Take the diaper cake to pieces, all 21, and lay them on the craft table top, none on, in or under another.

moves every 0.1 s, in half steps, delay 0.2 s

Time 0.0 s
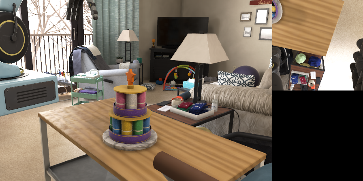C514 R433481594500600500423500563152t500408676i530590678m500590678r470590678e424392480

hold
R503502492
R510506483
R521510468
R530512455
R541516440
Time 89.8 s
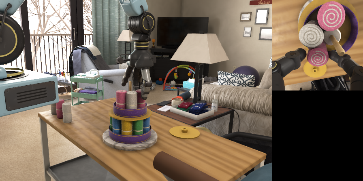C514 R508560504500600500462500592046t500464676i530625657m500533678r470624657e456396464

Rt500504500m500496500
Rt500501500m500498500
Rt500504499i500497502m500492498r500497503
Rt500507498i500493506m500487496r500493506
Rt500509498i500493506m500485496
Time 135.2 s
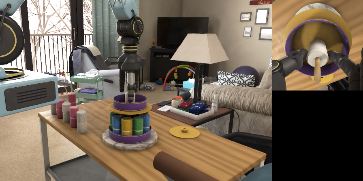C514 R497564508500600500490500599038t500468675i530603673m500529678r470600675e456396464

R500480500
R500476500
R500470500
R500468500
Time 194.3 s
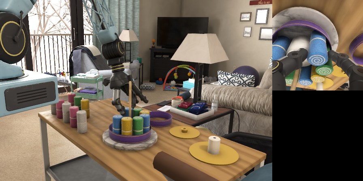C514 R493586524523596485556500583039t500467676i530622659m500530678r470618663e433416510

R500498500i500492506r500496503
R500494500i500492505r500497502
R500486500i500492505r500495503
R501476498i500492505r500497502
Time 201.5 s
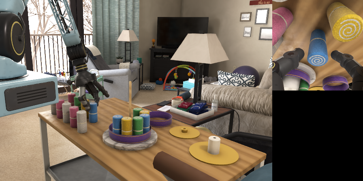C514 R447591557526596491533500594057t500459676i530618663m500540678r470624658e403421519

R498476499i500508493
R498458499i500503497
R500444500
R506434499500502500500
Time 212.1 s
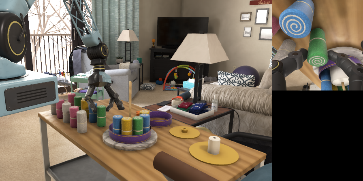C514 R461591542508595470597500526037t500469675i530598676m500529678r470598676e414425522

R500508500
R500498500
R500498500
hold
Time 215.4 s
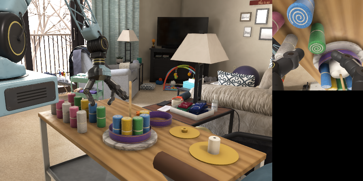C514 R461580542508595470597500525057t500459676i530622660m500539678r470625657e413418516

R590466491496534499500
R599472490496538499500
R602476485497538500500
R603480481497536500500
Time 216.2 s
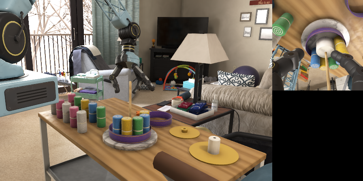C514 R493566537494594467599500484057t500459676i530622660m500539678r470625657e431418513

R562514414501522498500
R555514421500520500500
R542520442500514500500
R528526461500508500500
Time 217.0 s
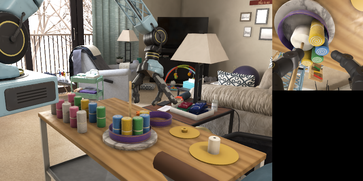C514 R514572513486594469591500459057t500459676i530622660m500539678r470625657e449422510

hold
hold
R499508502
R499516502
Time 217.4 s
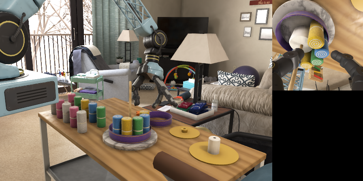C514 R514574513486594469591500459057t500459676i530622660m500539678r470625657e450423511

R499526502
R499530502
R496534502
R496534502
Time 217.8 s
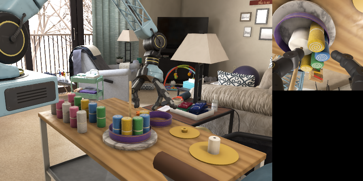C514 R514578514486594468591500459057t500459676i530622660m500539678r470625657e450425512

R497530500
R500524500
R500518500
R500512500
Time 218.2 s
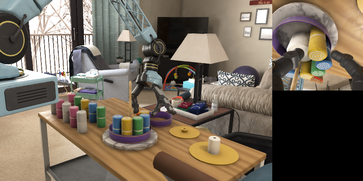C514 R513584514486594468591500459057t500459676i530622660m500539678r470625657e452429514

R500506500
hold
hold
hold
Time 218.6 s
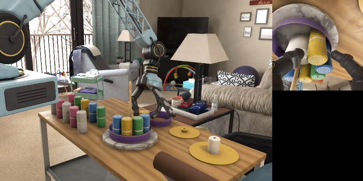C514 R513586514486594469591500459057t500459676i530622660m500539678r470625657e453431515

Rt500503500i500503497m500496500
Rt500505500m500495500
Rm500495500
Rt500505500m500495500
Rt500505500m500495500
Rt500505500m500495500
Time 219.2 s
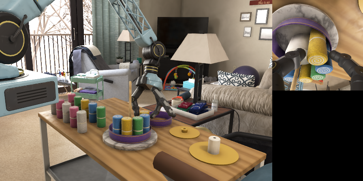C514 R513586514486594469591500459049t500463676i530621660m500535678r470625657e453431515

Rt500505500m500495500
Rt500501500m500498500
Rt500504499i500502498m500493498r500497502
Rt500507498i500498501m500487496r500493506
Rt500509497i500494504m500484495r500493506
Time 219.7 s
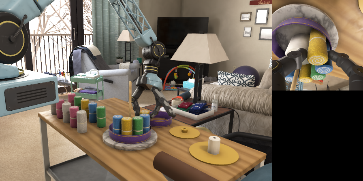C514 R513586514486594469591500459041t500467676i530621660m500531679r470625657e453431515

Ri500493505m500486496r500492506
Rt500510498i500496503m500485496r500492506
Rt500510498i500499501r500492506
Ri500501500r500492505
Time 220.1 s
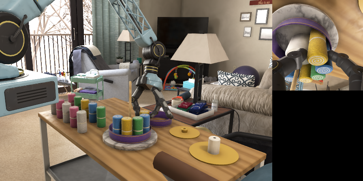C514 R513586514486594469591500459039t500467675i530611668m500530678r470617663e453431515

Rr500492505
Rr500492505
R500498500i500497501r500492505
R500492500i500496502r500492504
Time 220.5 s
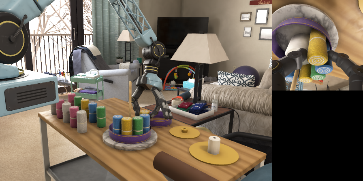C514 R513586514486594469591500459039t500468676i530608670m500530678r470606670e453431515

R500484500i500495503
R499474502i500493504r500496502
R499464502i500494503r500497501
R500450500
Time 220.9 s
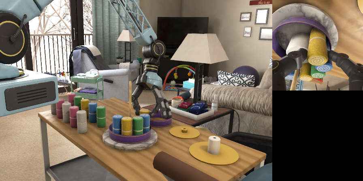C514 R513584514486594469591500459039t500468676i530604672m500530678r470597675e453430515

R500438500
R499426502i500497501e470460476
R496418505e467456474
R491416509e466456473
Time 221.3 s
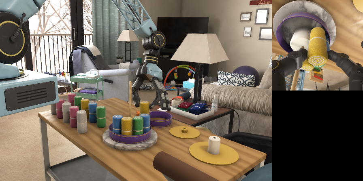C514 R513574514487594469591499459039t500468676i530598675m500530678r470595676e450424511

R487422515e466460475
R471446536
R455472559
R442494577
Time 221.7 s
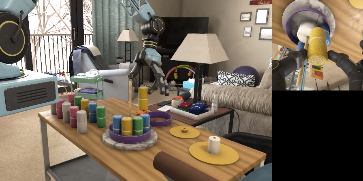C514 R511558517487594469591499459039t500468676i530596676m500530678r470595676e443415506

R442500584
R441502585
R438502586
R435498586
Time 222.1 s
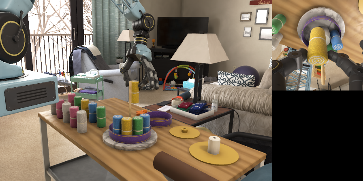C514 R500556532487594469591499459039t500468676i530596676m500530678r470595676e435415508

R435494584502500501500
R436496582
R437498580
R436500582
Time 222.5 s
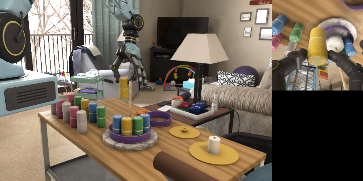C514 R487555549486594469591499459039t500468676i530596676m500530678r470595676e428417513

R436498582
R437498583
R437500583e466528530
R439500584
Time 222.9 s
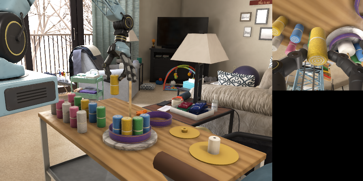C514 R475555565486594469591499459039t500468676i530596676m500530678r470595676e422421517

R437500583
R437498583
R437498583
R436498585
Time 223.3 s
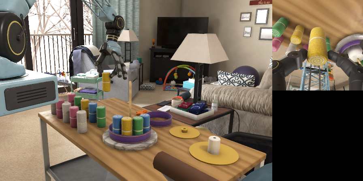C514 R462555582486594469591499459039t500468676i530596676m500530678r470595676e416427523

R436502582
R436502582
R439502581
R437500583
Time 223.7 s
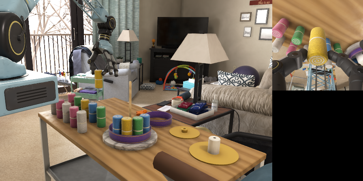C514 R449555599486594468591499459039t500468676i530596676m500530678r470595676e412435529

R440502580
R447514570
R460532555
R478560534
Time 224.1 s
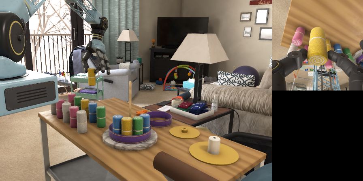C514 R437555615487594468591499459039t500468676i530596676m500530678r470595676e409445536

R491584516
R499594502
R501588498e495546516
R501574498e495540514
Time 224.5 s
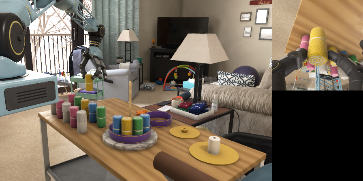C514 R433568621486594468591499459039t500468676i530596676m500530678r470595676e408457541

R501566498
R503552500
R503544500
R499528502
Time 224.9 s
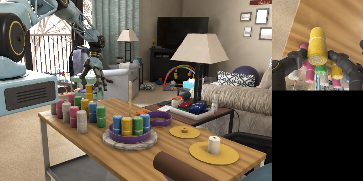C514 R433583621486594468591500459039t500468676i530596676m500530678r470595676e408466544

R497520500
hold
hold
hold
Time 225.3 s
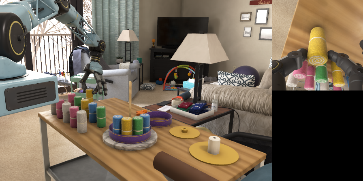C514 R432589621486594469591500459039t500468676i530596676m500530678r470595676e409471546

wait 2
R500502500
R500504500
R500506500
R502506501
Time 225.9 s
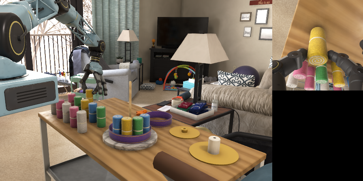C514 R432589621486594469591500459039t500468676i530596676m500530678r470595676e409471546

R500506500
R500506500
R500508500
R501508498
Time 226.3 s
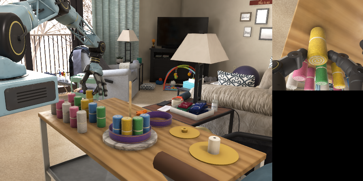C514 R432590622486594469591500459039t500468676i530596676m500530678r470595676e409472546

R501508498
R500500500
hold
R501500498
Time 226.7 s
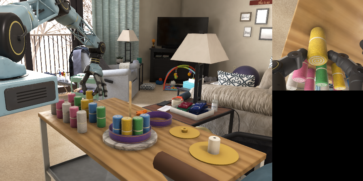C514 R432591622486594469591500459038t500468676i530596676m500530678r470595676e409472546

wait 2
R500500500
Rt500506498i500499500m500490498
Rt500501500i500499500m500498500
Rt500499500i500501500m500501500
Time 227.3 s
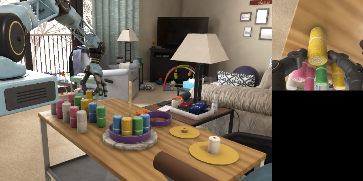C514 R433591622486594469591500459039t500467676i530595676m500530678r470595676e409472546

Ri500501500
Rt500499500m500501500
Rt500499500
Rt500496500m500503500
Rt500492500i500512494m500508500r500512494
Rt500492500i500517490r500520489
Rt500495500i500518489r500520488
Rt500498500i500515489r500517488
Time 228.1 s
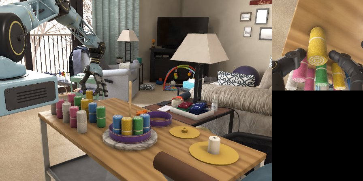C514 R433591622486594469591500459048t500463676i530598675m500534678r470597675e409472546

Ri500513490r500512491
hold
Ri500505496r500504497
Ri500502498
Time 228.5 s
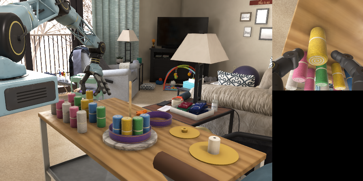C514 R432591622486594469591500459058t500458676i530621660m500539678r470622659e409472546

hold
Ri500501499r500501499
hold
R501490498
R501478498r500502498
R500458500
R500444500
